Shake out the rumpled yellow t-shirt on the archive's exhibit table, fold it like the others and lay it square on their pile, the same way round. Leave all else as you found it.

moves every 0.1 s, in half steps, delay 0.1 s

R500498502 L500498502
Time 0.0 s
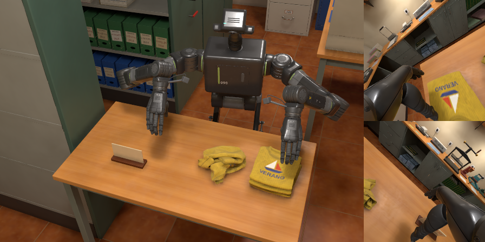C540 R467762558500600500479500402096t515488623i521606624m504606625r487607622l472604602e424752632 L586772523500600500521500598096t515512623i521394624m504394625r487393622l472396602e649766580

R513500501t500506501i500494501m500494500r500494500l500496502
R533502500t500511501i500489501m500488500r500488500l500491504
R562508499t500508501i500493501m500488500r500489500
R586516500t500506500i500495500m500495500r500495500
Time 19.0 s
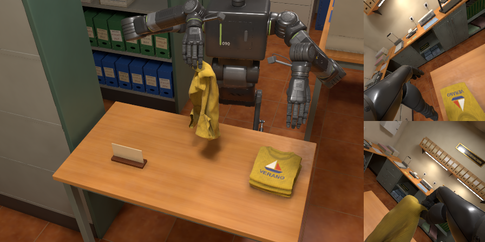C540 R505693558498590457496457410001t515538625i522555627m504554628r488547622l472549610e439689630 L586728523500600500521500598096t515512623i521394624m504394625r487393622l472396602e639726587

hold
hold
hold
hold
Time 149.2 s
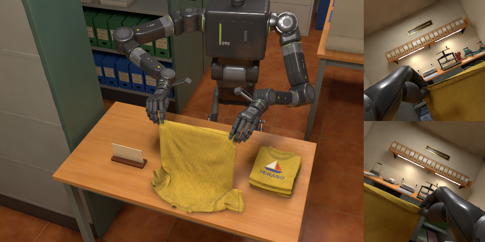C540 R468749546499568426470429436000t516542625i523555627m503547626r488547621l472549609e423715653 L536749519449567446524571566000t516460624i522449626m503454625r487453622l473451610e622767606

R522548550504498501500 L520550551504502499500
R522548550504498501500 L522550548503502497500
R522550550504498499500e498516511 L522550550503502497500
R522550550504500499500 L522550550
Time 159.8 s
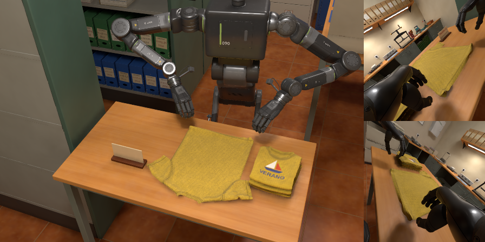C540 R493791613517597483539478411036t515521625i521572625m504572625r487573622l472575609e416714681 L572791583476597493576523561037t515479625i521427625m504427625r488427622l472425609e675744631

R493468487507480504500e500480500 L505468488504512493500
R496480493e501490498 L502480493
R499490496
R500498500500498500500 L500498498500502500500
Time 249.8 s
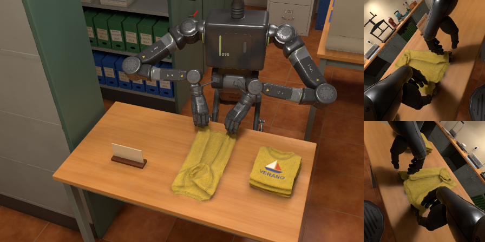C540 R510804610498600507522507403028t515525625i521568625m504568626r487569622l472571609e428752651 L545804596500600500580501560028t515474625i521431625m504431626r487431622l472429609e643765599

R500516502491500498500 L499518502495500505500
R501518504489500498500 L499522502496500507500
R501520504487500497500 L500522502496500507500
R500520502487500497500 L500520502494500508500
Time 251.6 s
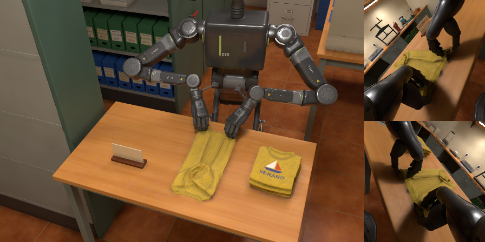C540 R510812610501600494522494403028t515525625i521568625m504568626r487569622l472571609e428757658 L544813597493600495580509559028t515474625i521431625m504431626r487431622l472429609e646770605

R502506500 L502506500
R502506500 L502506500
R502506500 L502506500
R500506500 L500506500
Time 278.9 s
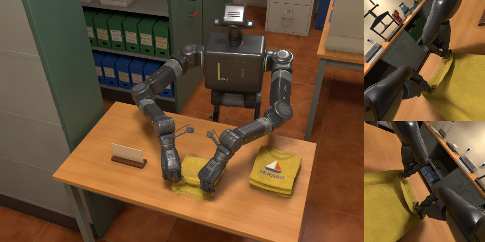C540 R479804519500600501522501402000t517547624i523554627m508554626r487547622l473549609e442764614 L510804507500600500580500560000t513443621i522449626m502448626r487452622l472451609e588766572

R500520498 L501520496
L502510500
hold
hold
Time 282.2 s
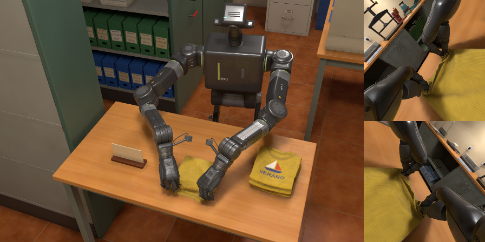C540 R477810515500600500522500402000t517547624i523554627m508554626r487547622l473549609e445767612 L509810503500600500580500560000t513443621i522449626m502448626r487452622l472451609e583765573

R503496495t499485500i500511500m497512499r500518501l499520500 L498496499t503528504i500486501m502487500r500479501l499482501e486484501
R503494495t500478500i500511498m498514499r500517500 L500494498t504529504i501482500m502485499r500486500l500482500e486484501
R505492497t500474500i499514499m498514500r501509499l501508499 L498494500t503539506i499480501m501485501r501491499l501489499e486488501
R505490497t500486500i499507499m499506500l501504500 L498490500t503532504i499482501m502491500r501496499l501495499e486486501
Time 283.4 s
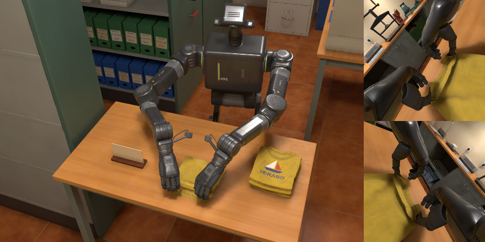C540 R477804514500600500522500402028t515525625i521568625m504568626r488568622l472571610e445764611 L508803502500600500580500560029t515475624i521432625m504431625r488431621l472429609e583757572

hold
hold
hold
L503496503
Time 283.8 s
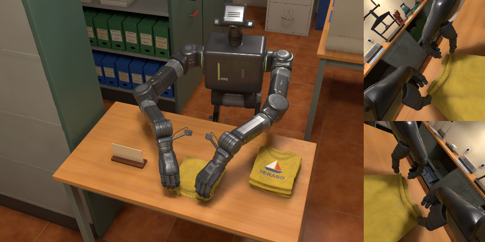C540 R477802514500600500522500402028t515525625i521568625m504568626r488568622l472571610e445764611 L508802503500600500580500560029t515475624i521432625m504431625r488431621l472429609e584757571

hold
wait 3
R500496502501504498500t500498500i500502501m500502500r500503500l500502500 L502496501502496501500t500503500i500497500m500497500r500497500l500496500
R500494500502510493500t500495500i500505501m500505500r500505500l500505500 L502494500505490503500t500505500i500495500m500495500r500495500l500495500
R498490499504518491500r500505500e503492495 L502492500509484504500t500504500m500496500
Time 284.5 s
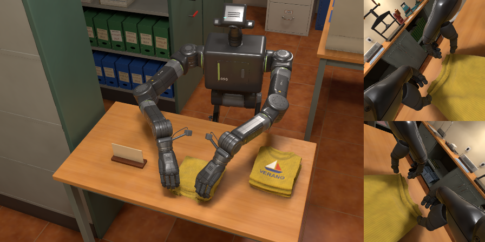C540 R477802514502600501519501402032t515523625i521570626m504570626r488571622l472573610e445764611 L508802502499600502578500562034t515477624i521429625m504429625r488429621l472426609e583757571

R497490497503524489500i500503500e503490495 L503492497512478505500
R495490497505530486500 L503494497514474509500
R495492497504532485500 L505494497514472509500
R497494497506532482500 L505496497514472509500
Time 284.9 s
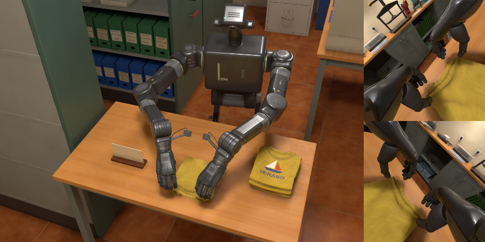C540 R476801513510599503504503400038t515521625i521573626m504573626r488574622l472575610e445762610 L508801502494599509569498572038t515479624i521427625m504427625r488426621l472425609e582756572

R498496499506532482500 L505496497514470509500e488488503
R496500499506532482500 L504500499516470508500
R496504499504532485500 L504504501516470508500
R496514499504532485500 L504514501515470511500
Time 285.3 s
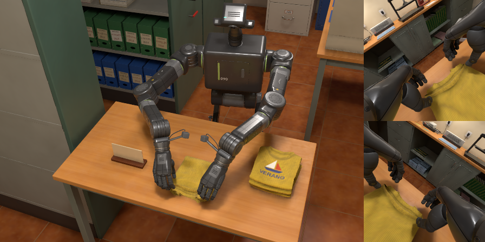C540 R475801513524597503480508402038t515520625i521573626m504573626r488574622l472575610e446763610 L508801501484597519552492585038t515479624i521427625m504427625r488426621l472425609e580755572

R498522500504530485500 L504522501513470509500
R500528502503520489500 L504526501510480506500
R502528501 L503526503
R502522501 L503522503
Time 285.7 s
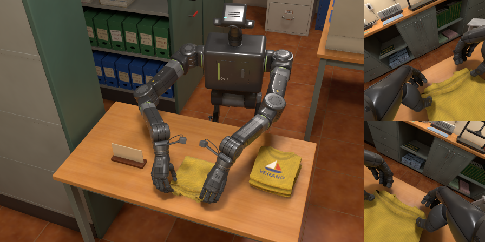C540 R475805512532595501467512406038t515520625i521573626m504573626r488574622l472575610e446765611 L508806501477595523539488591038t515479624i521427625m504427625r488426621l472425609e581757572

R503518503 L503518503
R503508503
hold
R502498501
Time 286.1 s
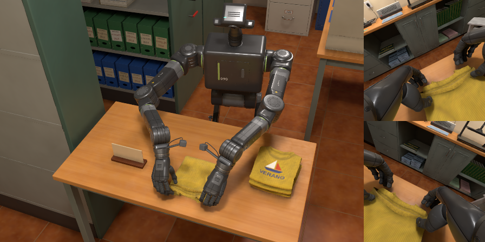C540 R475809512532595501467512406038t515520625i521573626m504573626r488574622l472575610e446767611 L508809501477595523540488591038t515479624i521427625m504427625r488426621l472425609e580759573

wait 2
R502498501 L503498505
R502502501 L503502505
R502504501 L505504503
R502504501 L503504503
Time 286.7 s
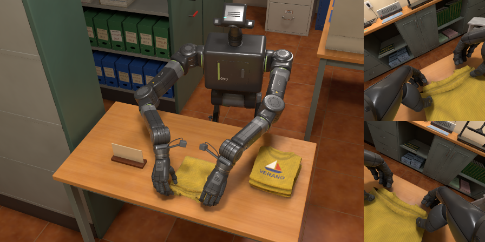C540 R475810512532595501467512406038t515520625i521573626m504573626r488574622l472575610e446768611 L508810501477595523540488591038t515479624i521427625m504427625r488426621l472425609e580759573

R502504501 L503504503
R501504504 L503506505
R503504503 L503506503
R502504501 L503504503
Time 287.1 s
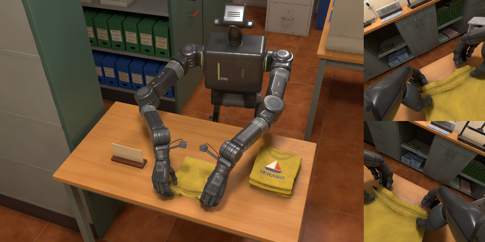C540 R475811512532595501467512406038t515521625i521573626m504573626r488574622l472575610e446768611 L508811501477595523540488591038t515479624i521427625m504427625r488426621l472425609e580760573

R502504501 L503504503
R500506502 L503504505
R503504503 L503504505
R503504503 L503504503
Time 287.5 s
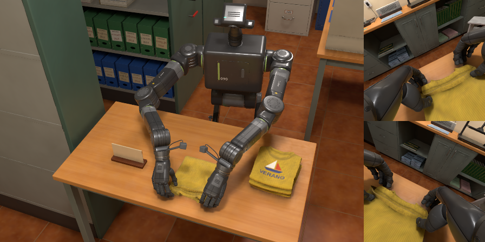C540 R475812512532595501467512406038t515520625i521573626m504573626r488574622l472575610e446769611 L508812501477595523540488591038t515479624i521427625m504427625r488426621l472425609e580761573

R503506503 L503506503
R502508501 L503506503
R502498501 L503498503
L503496503
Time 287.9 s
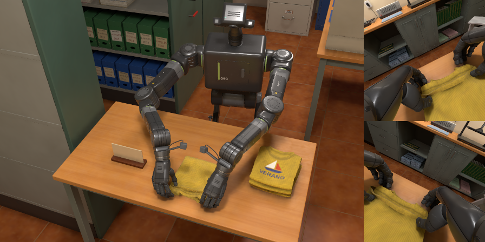C540 R475812512531595501467512406038t515520625i521573626m504573626r488574621l472575610e446769611 L508813501477595522540488591038t515479624i521427625m504427625r488426621l472425609e580761573

hold
Lr499499501
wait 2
Rr499500500 L503500503
R502500501t499500500 L503502503
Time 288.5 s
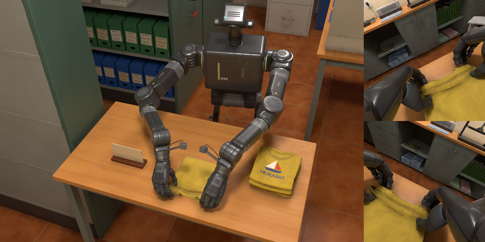C540 R475812512532595501467512406038t515520625i521573626m504573626r487574621l472575610e446769611 L508812501477595522540488591038t515479624i521427625m504427625r487427622l472425609e580761573

R503502503t499500500
R505504503t499500499 L503504505
hold
L501506506
Rr500500501 Lr500499500
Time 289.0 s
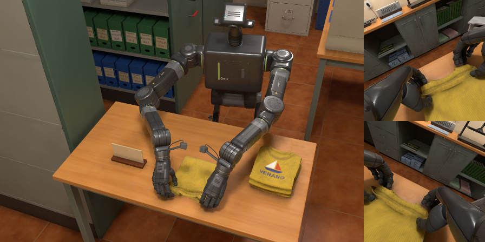C540 R475812512531595501467511406038t515520624i521573626m504573626r487574621l472575610e446769611 L508813501477595522540489591038t515479624i521427625m504427625r487426621l472425609e580761573

R502504501
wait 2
Rt500500501r500501501
Rt500501501i500496500m500497500r500498500l500499500 Lt500498500i500501500m500502500r500501501l500502500
R505504505t500504501i500494500m500494500r500495500l500496500 L503504505t500495500i500504500m500505500r500504501l500505500
R506504507t500505500i500494500 L504504509
R506504509t500506500i500494500m500494500r500495500l500496500 L505504511t500496500i500504500m500505500r500505500l500505500
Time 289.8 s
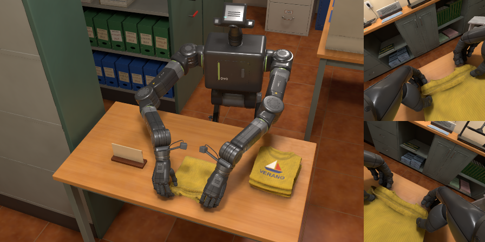C540 R476812512531595501467511406034t515521625i521570626m504570626r487572621l472574610e447769611 L508813501477595522540489591035t515478624i521428625m504429625r487427621l472427609e580761573

R505504511t500506500i500494500m500494500r500496500l500495500 L505504513t500496500i500504500m500505500r500505500l500505500
R505504511t500505500i500493500m500494500r500496500l500495500 L505504513i500504500m500505500r500505500l500505500
R504504509t500506500i500493500m500494500r500496501l500494500 L505504511t500496500i500504500m500505500r500504500l500506500
R504504509t500506500i500493500m500494500r500496501l500494500 L505504511t500496500i500504500m500505500r500504500l501506500
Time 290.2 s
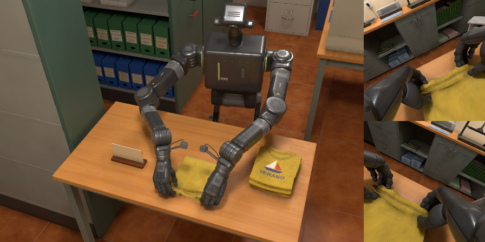C540 R476813514531595501467512406019t515528625i521562626m504562626r488565621l472567610e445770612 L509813503477595522540488591023t515472624i521434625m504436625r488434621l472434609e584762572

R506504509t500506499i500493499m500494499r500496500l500494500 L505504511i500504500m500505500r500504500l501506500
R505504511t500507499i500492499m500494499r500495500l500494500 L505504511t500497500i500504500m500505500r500504501l500506500
R507504511i500493499m500494499r500495500l501494500 L505504511t500497500i500504500m500505500r500504501l500506500
R504504509t500505500i500494500m500495500l501494500 L505506511t500497500i500505500m500505500r500504500l500506500
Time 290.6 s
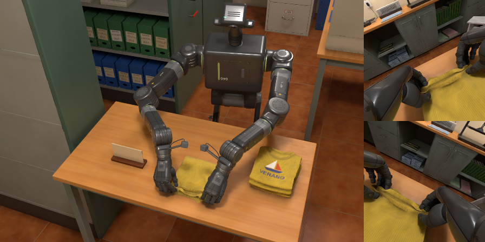C540 R477813515531595501467512406006t515533624i521554626m504555625r488560621l472560610e444770613 L509813504477595522540488591013t515468624i521438625m504442626r488439621l472441609e586762571

R506504509t500505500i500494499m501495500r500496500l500494499 L505506511t500496500i500505500m500506500r500505500l500506500
R504506509t500506500i500494499m501494500r500496500l500494499 L505506511i500505500m500506500r500504500l500506500
R506506509t500502499m500493499r500495500l500494500 L505504511t500496500i500505500m500506499r500504500l500505500
R504506507t501519494i498489496m500494497r500492500 L504506509t500495500i500506500m500507499r500504500
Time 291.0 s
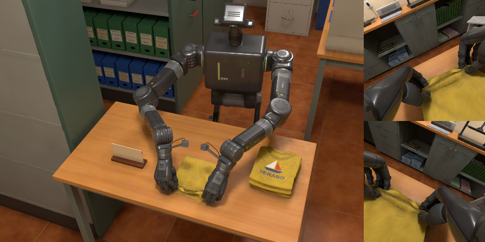C540 R477813516532595501467512406002t516534626i522551626m504552627r488555621l472552609e444770614 L509813505477595522540488591005t515465624i521443626m504447626r488444621l472449610e588763571

R503506505t503536484i497481491m501490494r500493500 Lt500494500i500507499r500504500
Rt506548472i496474486m502487492 Lt500498499i500508498m500502499r500504500
Lt500490497m501504498r500506500
Ri497473485 Lt502472489i498515494m501509495
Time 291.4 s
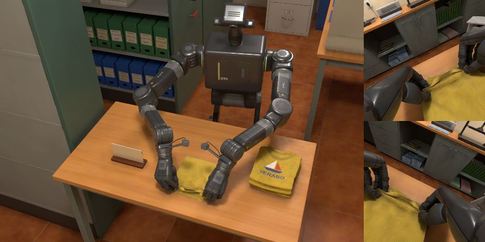C540 R478813517532595501467512406000t515536625i521551626m504551626r488548622l472549610e444770614 L510813506477595522540488591003t515466626i521446626m503449627r488449621l472451610e589763571

L501508504t505458479i497522489m502514493
R502506501i496472485 Lt506453472i497526486m502516491
L503506503m503515492
Li497527486
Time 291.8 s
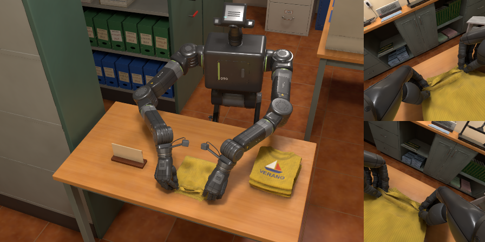C540 R478813517532595501467512406000t516538624i522551626m502548625r488547621l472549610e444771614 L510813506477595522540488591000t516462624i522447626m502450626r488453621l472451610e589763571

Lt506456473
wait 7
Lt505458474
hold
hold
hold
hold
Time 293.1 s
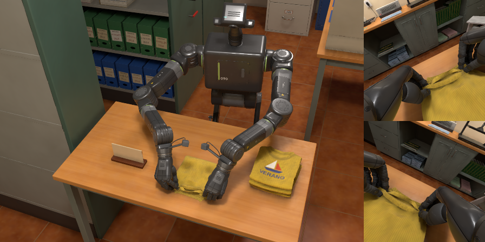C540 R478813517532595501467512406000t516538624i522551626m502548625r488547621l472549610e444771614 L510813506477595522540488591000t519460624i521445627m503452625r488453621l472451610e589763571

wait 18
Li497530485
hold
hold
hold
hold
hold
hold
hold
hold
R503498503 L501498504498498500500
R503490503498500500500 L501490504
R503478503497502503500 L503478503496498501500
R503466505495502503500 L503464505496498501500
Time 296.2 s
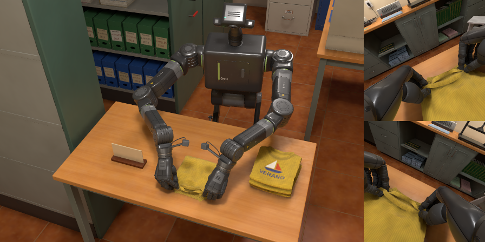C540 R478813517532595501468512406000t516538624i522551626m502548625r488547621l472549610e443770614 L510813506477595522539489591000t519459624i522444627m503453625r488453621l472451610e590763571

R504456509493502504500 L504456509494498501500
R505454511492502502500 L504454509493498504500
R507456511492502502500 L507456511493498504500
R507456511493502504500 L507458511493498504500
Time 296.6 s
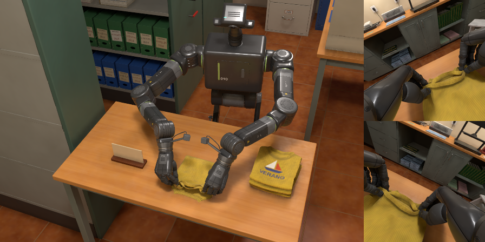C540 R478806518530595497466507406000t516539624i522551626m502548625r488547621l472549610e441768616 L510806507476595518538492592000t520459624i522444627m503454625r488453621l472451610e594760570

R508458515493502504500 L507460513492498502500
R508460515492502502500 L506462515492498502500
R506470515494502501500 L505468513495498503500
R505478511 L505478511497500503500
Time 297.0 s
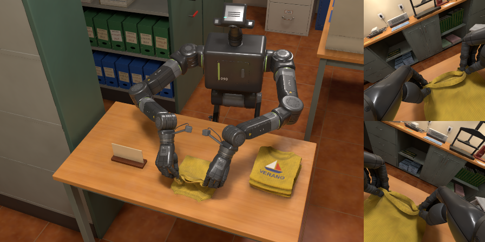C540 R479798520528596491464502407000t516539624i522551626m502548625r488547621l472549610e439766617 L511798509474596512536498593000t520458624i522444627m503454625r488453621l472451610e599758569

L505488505
hold
R502498501
R502496501498500500500
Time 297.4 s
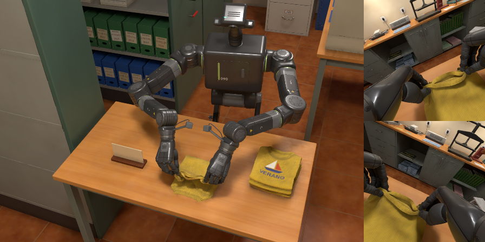C540 R479796521527596490464501407000t516539624i522551626m502548625r488547621l472549610e438766618 L511796510473596511536500593000t520458624i522444627m503454625r488453621l472451610e601757569

L501498504
hold
hold
hold
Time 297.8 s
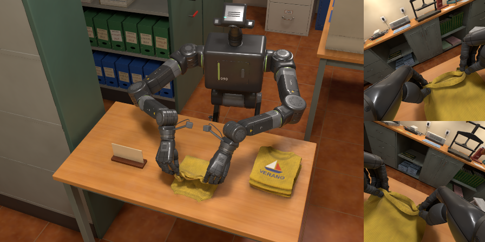C540 R479795521527596489464500407000t516539624i522551626m502548625r488547621l472549610e438766618 L511796510473596511536500593000t520458624i522444627m503454625r488453621l472451610e601757569

hold
L502500500
hold
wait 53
R504488507 L504488507498498500500e506488499
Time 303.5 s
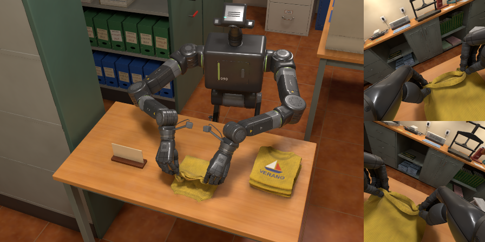C540 R479796521527596489464500407000t516539624i522551626m502548625r488547621l472549610e438766618 L511796509473596511536500593000t520458624i522444627m503454625r488453621l472451610e601757569

R508478515499502502500 L508476515496498501500
R512460524497502503500e489482507 L512460524
R514450534495502503500e486478512 L516450531494498501500
R518444541494502501500e483478514 L518446539495498503500
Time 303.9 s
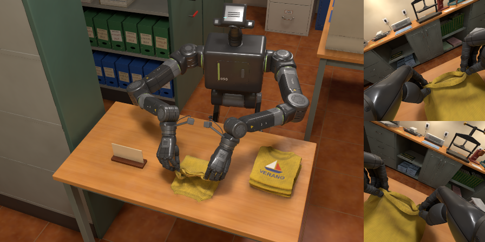C540 R481791524526596488463498407000t516539624i522551626m502548625r488547621l472549610e437764619 L512791512472596509535502593000t520458624i522444627m503454625r488453621l472451610e604755568

R520448547494502501500 L519446543495498503500
R522450550 L520452549496498501500
R523454552497500503500 L520450551496500501500
R523458552497500503500 L523458552496500501500
